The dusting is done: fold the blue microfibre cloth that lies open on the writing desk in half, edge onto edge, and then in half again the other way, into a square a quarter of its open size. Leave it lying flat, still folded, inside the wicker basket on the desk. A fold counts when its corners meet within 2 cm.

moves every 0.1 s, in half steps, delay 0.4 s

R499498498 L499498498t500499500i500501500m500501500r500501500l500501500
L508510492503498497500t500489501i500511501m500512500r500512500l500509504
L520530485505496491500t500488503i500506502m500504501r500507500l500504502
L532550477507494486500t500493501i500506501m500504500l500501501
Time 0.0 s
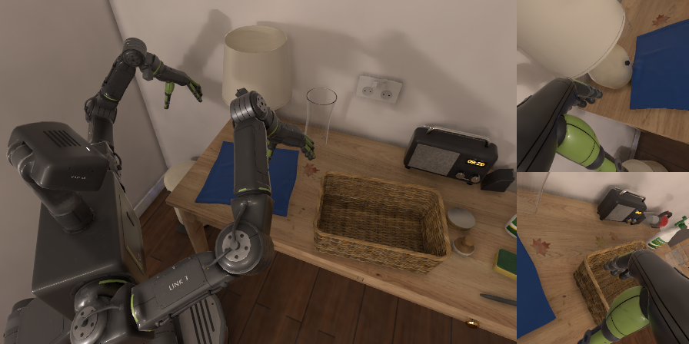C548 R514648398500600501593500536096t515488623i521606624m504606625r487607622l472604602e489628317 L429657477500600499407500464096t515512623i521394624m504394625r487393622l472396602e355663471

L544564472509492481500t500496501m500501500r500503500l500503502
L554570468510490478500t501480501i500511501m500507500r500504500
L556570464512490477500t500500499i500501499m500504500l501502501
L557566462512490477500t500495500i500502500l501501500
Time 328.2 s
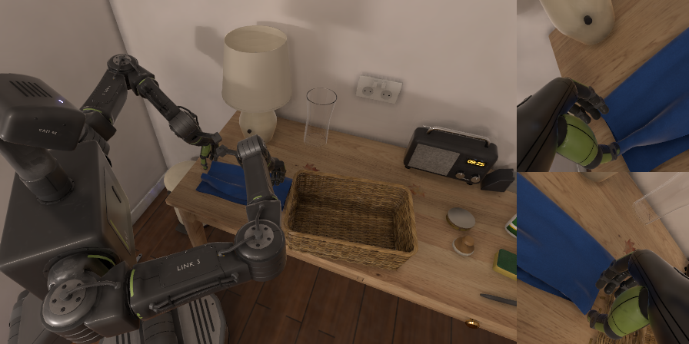C548 R500688405506597478536518591031t515524624i521570626m504570625r487570621l473572609e496630317 L451694439493599484459483411042t515482625i521425626m504425625r487424622l472423609e388625475

R505464481511510506500 L491534480502500499500t500499500i500502500m499500500
R504468483509508505500 L496534491505500498500t501491498i500506499m500502499
R501476488506508504500 L498526496t500499500i501500500m500501500
R500484491 L498518496504500498500t501491498i500503499m500503500
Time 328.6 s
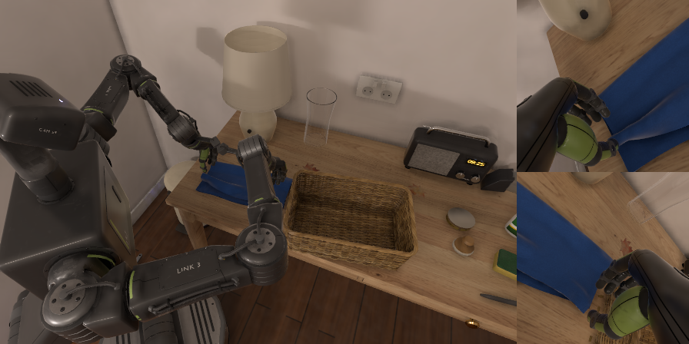C548 R501683403503598483540515590031t515524624i521570626m504570625r487570621l473572609e497629312 L449697435493599484459483411029t515476625i521432625m504430625r487431622l472429609e392627474

R499492494501502502500 Lt500502501i500498501
L499500498t500495499i500503500m500501500
Lt499504501i500499500
R499498498 Li500499500
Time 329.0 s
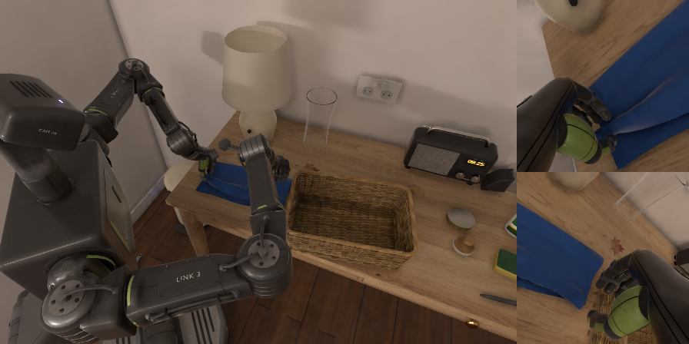C548 R502678400499599489546511588031t515524624i521570626m504570625r487570621l473572609e498627308 L449704433494599487459486410021t515471624i521436625m504433625r487434622l472432609e395630474

hold
Lt500496500i500504500m500505500r500506500l500505500
hold
Lt500495500i500505500m500505500r500506500l500505500
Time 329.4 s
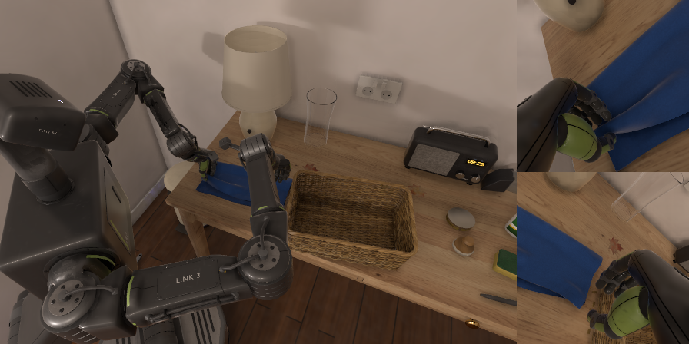C548 R502677400498599489546511588031t515524624i521570626m504570625r487570621l473572609e498627308 L449705433495599487458486410019t515469624i521437625m504434625r487434622l472432609e395630474

Lt500496500i500504500m500505500r500506500l501505500
Lt500496500i500504500m500505500r500506500l501505500
Lt500496500i500505500m500505500r501506499l500505500
Lt500496500i500505500m500505500r501506499l500504500
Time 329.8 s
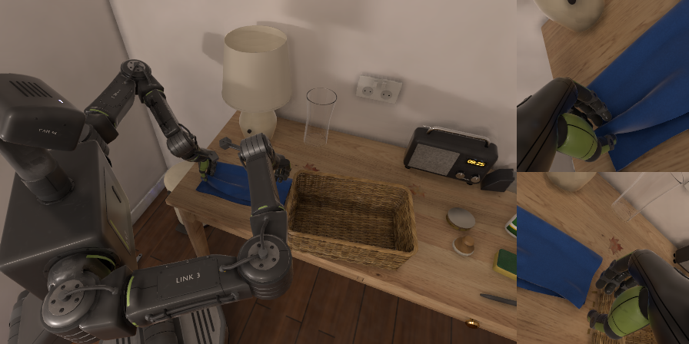C548 R502677400498599489546511588031t515524624i521570626m504570625r487570621l473572609e498627308 L449705433495599487458486410014t515467624i521439625m504439625r487439622l472436609e395630474

Lt500495500i500505500m500505500r500506500l500504500
Lt500495500i500506500m500505500l500505500
Lt500493499i500506499m500506499r500504500l500505500
Lt500491499i500508498m500507499l500505500
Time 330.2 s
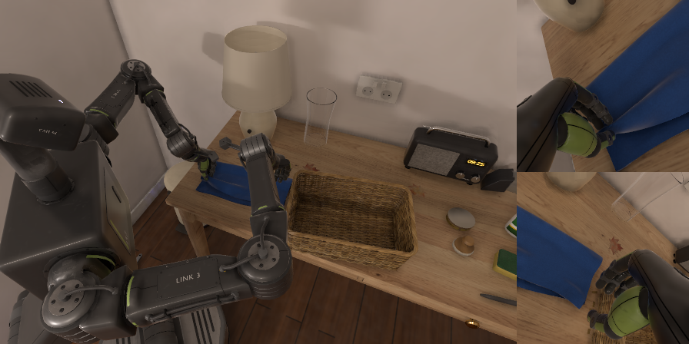C548 R502677400498599489546511588031t515524624i521570626m504570625r487570621l473572609e498627308 L449705433495599487458486410004t515463625i521444626m504444625r488446622l472442609e395630474

Lt501488496i499507497m500504498l500504500
Lt503471488i498514494m501507496
Lt505457478i497523489m502512493
Lt506453474i497526487m502513493
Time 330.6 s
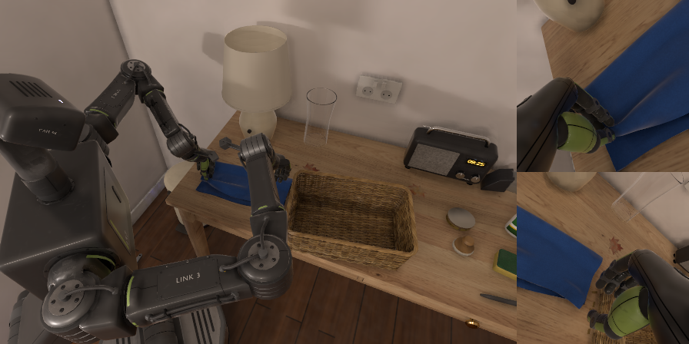C548 R502677400498599489546511588031t515524624i521570626m504570625r487570621l473572609e498627308 L449705433495599487458486410000t515464626i522448626m504448626r487452622l472448609e395630474

Lt506454474
Lm499514492
Li497527487
hold
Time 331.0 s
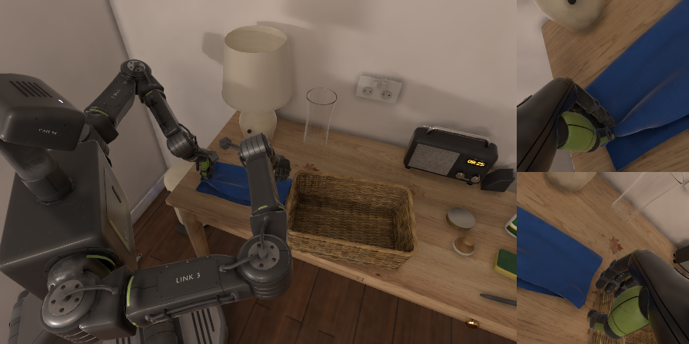C548 R502677400498599489546511588031t515524624i521570626m504570625r487570621l473572609e498627308 L449705433495599487458486410000t515462626i521448626m507448626r488453622l472451609e395630474

hold
L501488502496500502500t506454474
L503478507495500502500
L506470515493500503500
